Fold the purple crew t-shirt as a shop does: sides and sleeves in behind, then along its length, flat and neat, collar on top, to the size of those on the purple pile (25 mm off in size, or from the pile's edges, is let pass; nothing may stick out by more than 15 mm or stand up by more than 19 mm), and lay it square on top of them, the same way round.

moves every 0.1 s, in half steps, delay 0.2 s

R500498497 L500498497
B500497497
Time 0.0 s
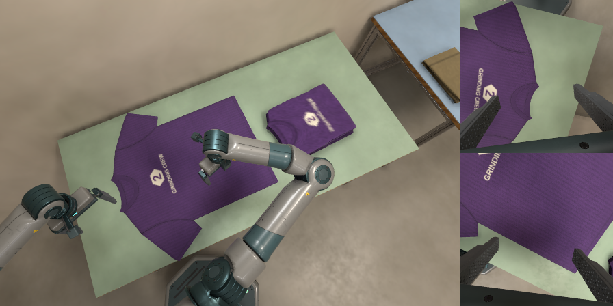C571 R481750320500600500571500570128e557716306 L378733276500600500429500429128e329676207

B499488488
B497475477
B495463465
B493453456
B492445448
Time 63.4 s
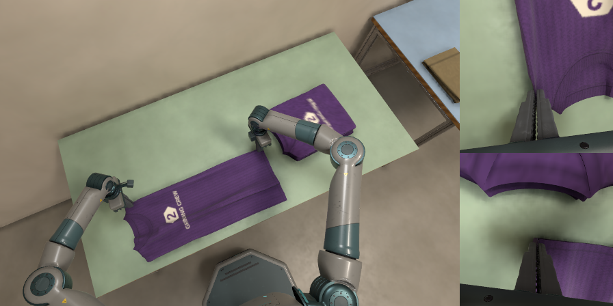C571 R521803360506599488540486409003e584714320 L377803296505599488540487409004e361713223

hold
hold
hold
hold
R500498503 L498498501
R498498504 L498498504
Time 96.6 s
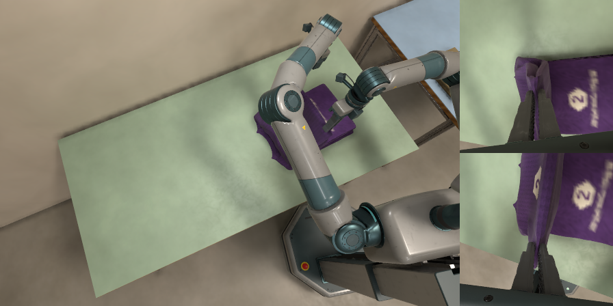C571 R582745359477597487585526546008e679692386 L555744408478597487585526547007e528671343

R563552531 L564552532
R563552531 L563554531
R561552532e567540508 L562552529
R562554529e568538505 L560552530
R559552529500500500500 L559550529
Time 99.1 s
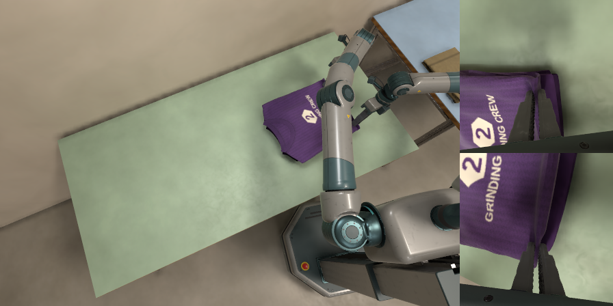C571 R628787383473595485583530546008e731724385 L601786433474595486583530546007e580707368

hold
R499498498
L499498496
hold
hold
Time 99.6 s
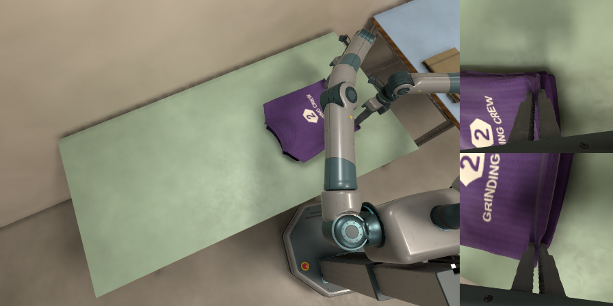C571 R630789384473595485583531546008e732725385 L603788434473595485583531546007e583709368

R497498497
R496498498
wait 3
R495496497503500497500 L496494495503500497500
R493490495505500493500 L492490494503500495500
R489484493507500489500 L486484493507500489500
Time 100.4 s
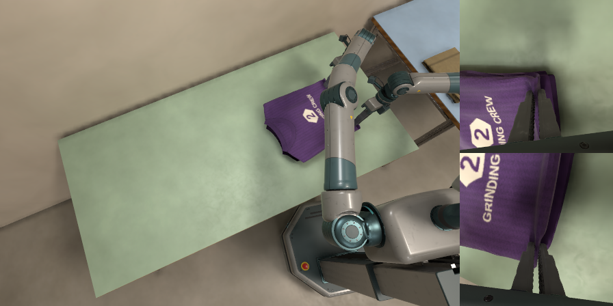C571 R629789384473595485583531546008e731725385 L603788434473595485583531546007e583709368

R485478492508500485500 L484478490507500484500
R482474491510500484500 L482474489510500481500
R484472490511500482500 L484472487510500481500
R484474490510500484500 L485474489509500482500
R488480492507500486500 L489478491507500486514e453476491
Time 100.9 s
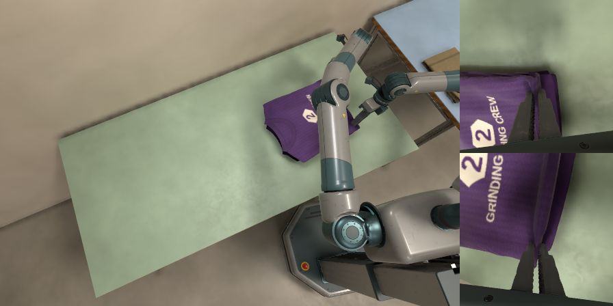C571 R627786383480597488585523547008e726720387 L601785433479597489585523547007e572703368

R492486494505500490500 L494486492505500490513
hold
L499496496500500497500
L500496497499500498497
hold
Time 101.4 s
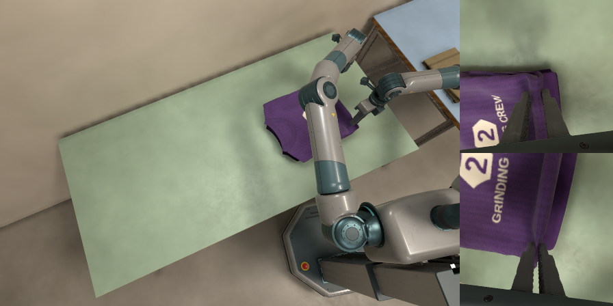C571 R625783382488599493587514548008e718715389 L599782432488599494587514548020e562697365

L500498497500500500517
hold
hold
hold
L499498496
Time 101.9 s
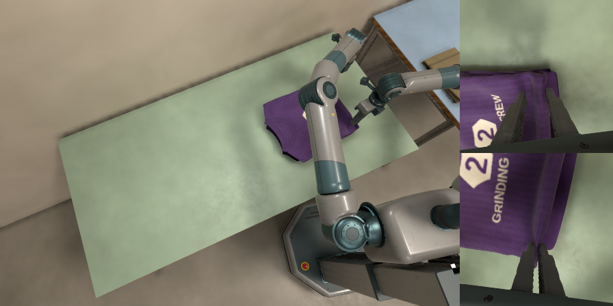C571 R625783382488599493587514548008e718715389 L599782432488599493587514548034e562697365

L501500492499500498500
L504502483496500498500
L511504472495500497500
L516508463490498495500
L519510458490498495500
L519510458489498493500
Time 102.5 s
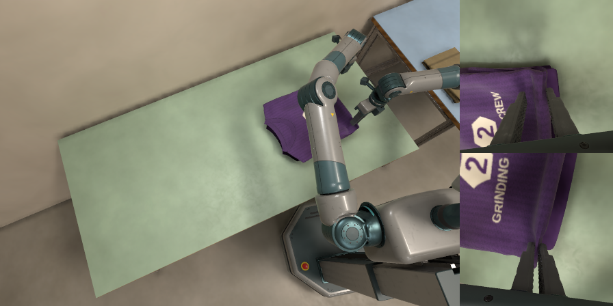C571 R625783382488599493587514548008e718715389 L600782430489599492587514548034e561697365

L517508462490498495500
L512506468492498497500
L507502478495500497500
L504500486
hold
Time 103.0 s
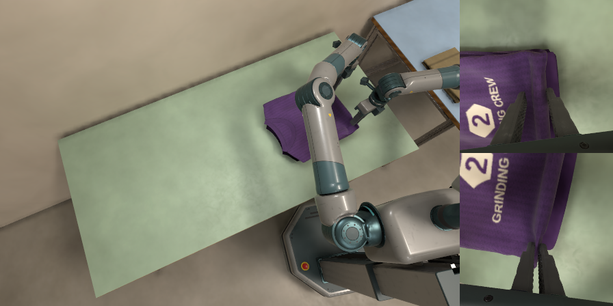C571 R625783382488599493587514548008e718715389 L603784423492599485587514548034e559698365

hold
L500498497500500500490
hold
hold
hold
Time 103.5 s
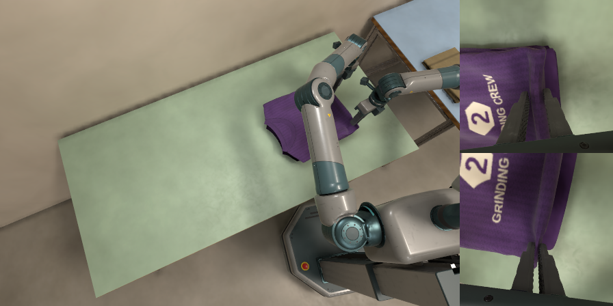C571 R625783382488599493587514548008e718715389 L604785422493599484587514548024e559698365

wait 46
L497498497500500500490
hold
hold
hold
L500498497500500500493
hold
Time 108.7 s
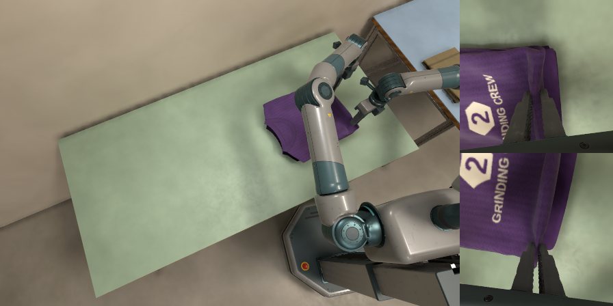C571 R625783382488599493587514548008e718715389 L604785422493599484587514548015e559699365

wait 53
L497498497
L495498497
hold
hold
hold
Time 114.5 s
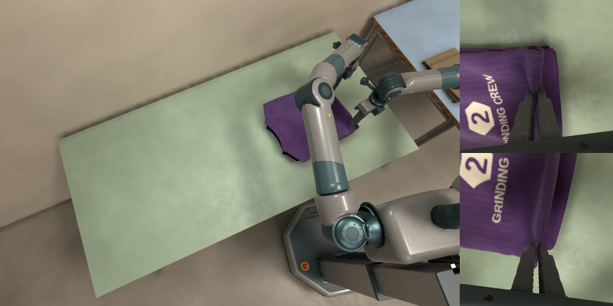C571 R625783382488599493587514548008e718715389 L604785422493598484587514548007e559699365

hold
R499498498500500500512
hold
hold
hold
R500500497500500500514
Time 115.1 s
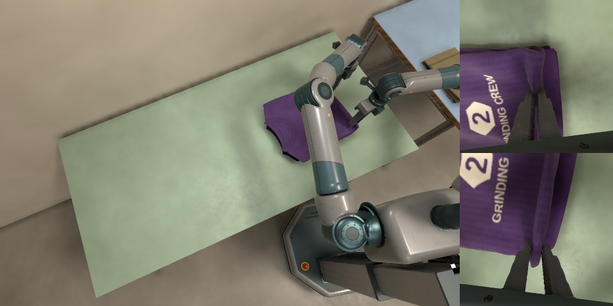C571 R625783382488599493587514548020e718715389 L603785422493598484587514548007e559699365

hold
hold
hold
R497498500
R494500505503500500500
R489502515504502502500
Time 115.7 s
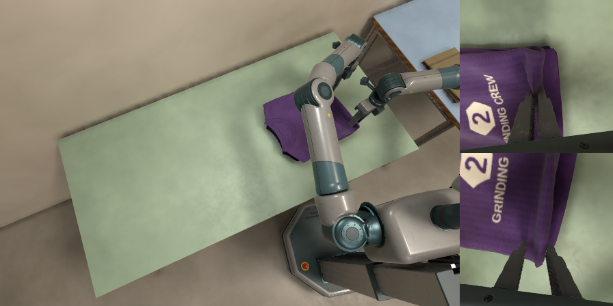C571 R625783382488599493587514548034e718715389 L603785422493598484587514548007e559699365

R482504526508502503500
R478506532510502505500
R476506536511502507500
R476506534511502507500
R479506531510502505500
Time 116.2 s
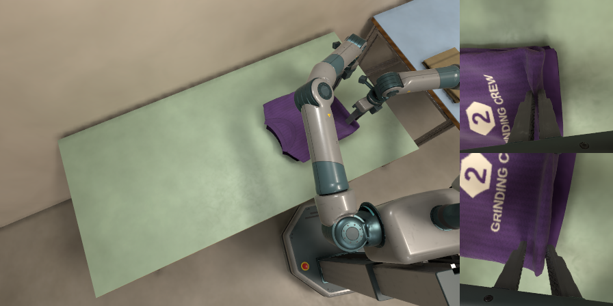C571 R623784387486599497587514548034e717716389 L603785422493598484587514548007e559699365

R484504521508500503500
hold
hold
hold
hold
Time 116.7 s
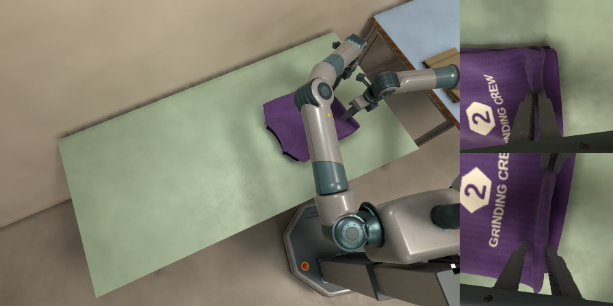C571 R620785392483599502587514548034e715717389 L603785422493598484587514548007e559699365

R499498498500500500490
hold
hold
hold
R500498497500500500491
hold
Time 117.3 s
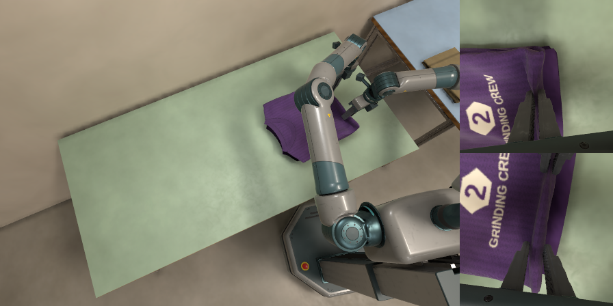C571 R620785392483599502587514548024e715717389 L603785422493598484587514548007e559698365

hold
hold
R499498498500500500493
hold
hold
hold
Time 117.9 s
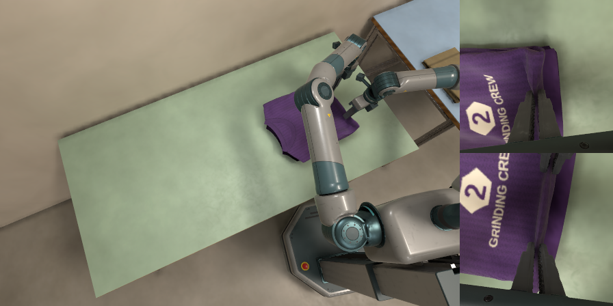C571 R620785392483599502587514548008e715717389 L603785422493598484587514548007e559699365

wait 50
R496494495501502502500 L495494497
R489488493503502503500 L489488493503500500500
R484480490 L484480490
R478474487 L478474487501500502500
R476468484 L476470484
R472464482498500501500 L472466482
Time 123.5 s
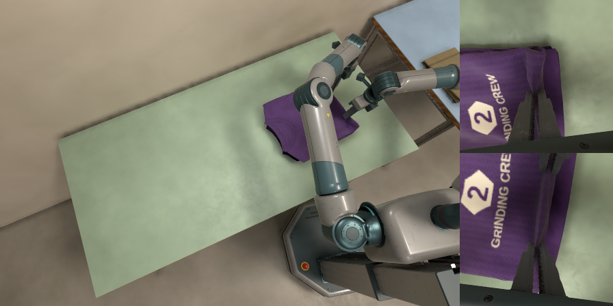C571 R619784391482598503587515547008e715716389 L602783422493599485587514548007e557697365

R468458480e469474503 L466460479497500503500
R462454477e466470503 L462454477
R458448475498500501500 L457448474497500503500
R454444474497500503500 L454444474498500504500
R450440472 L448440470
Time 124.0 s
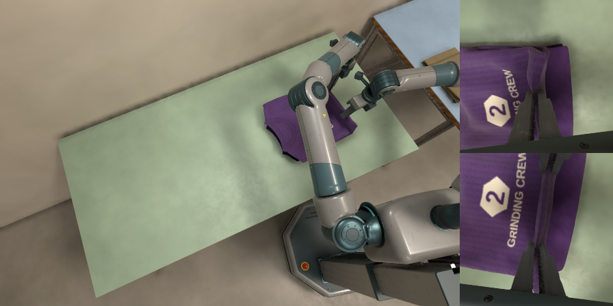C571 R613777388481598502587515547008e710712390 L597777419492598484587515547007e552692362

R447438469498500504500 L447438469497500503500
R443434467498498504500 L443434467497500503500
R440430464 L440432467497500503500e460458471
R439428465498500504500 L438428464497500503500
R436426462 L436426462497500503500
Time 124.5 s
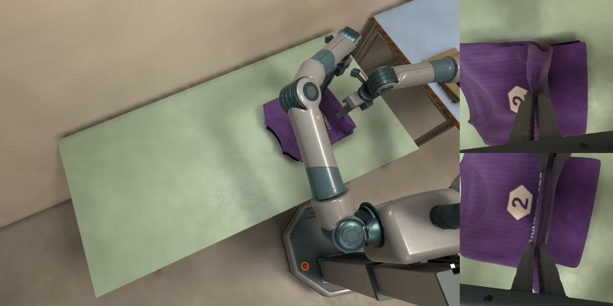C571 R604766383480598501586518547008e701705390 L587766413490598483586517547007e544685357

R435424461497500503500 L434424462497500503500
R432422461497500503500 L434422462498500504500
R431420459 L432420461
R431418459498500504500 L431418459498500504500
R431414459 L431414459
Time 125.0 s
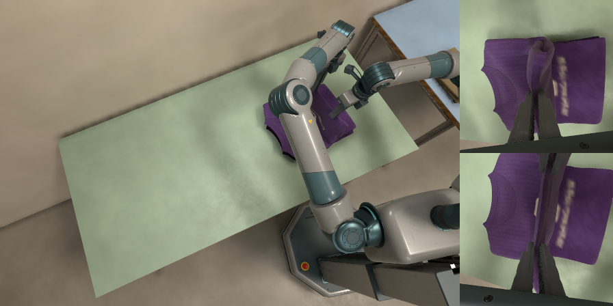C571 R593754377478598500586519547008e689697389 L576754408488598482586519547007e534676349

R432410461 L431410459497500503500
R434408462500500503500 L432406461497500503500
R435406461500500503500e430442465 L435406461
R435410461e431444462 L435410461498500504500
R435414461498500504500 L435414461
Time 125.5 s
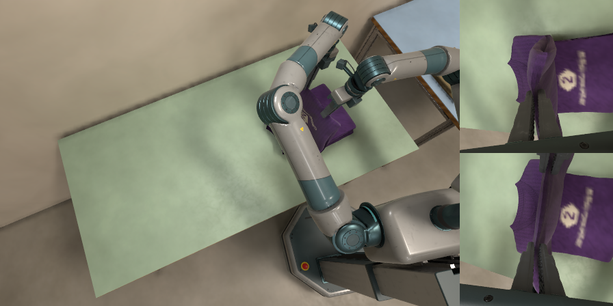C571 R578736369477597499586521547008e675687384 L561736400487597481586521547007e525668340

R435422461 L435422461e475470458
R436430462 L436432462
R436442462500500503500 L438444464497500503500
R438454464 L438454464e480478462
R439466465500500503500 L439464465e483476459
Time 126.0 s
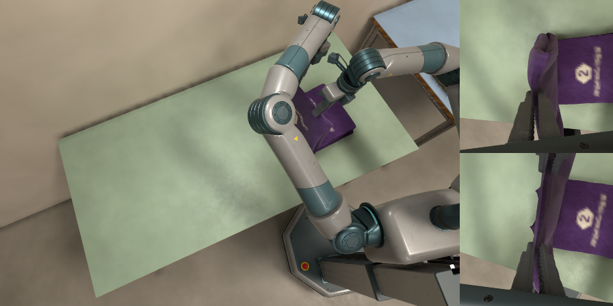C571 R566721363475597498586523546008e662677377 L549722393486597481586522547007e519662330

R442474466 L440472464500500503500e481478459
R443482464500500503500 L443480464500500503500
R445486466500500503500 L445484466
R447488469 L447488469
R450490472500500503500 L451490473500500503500
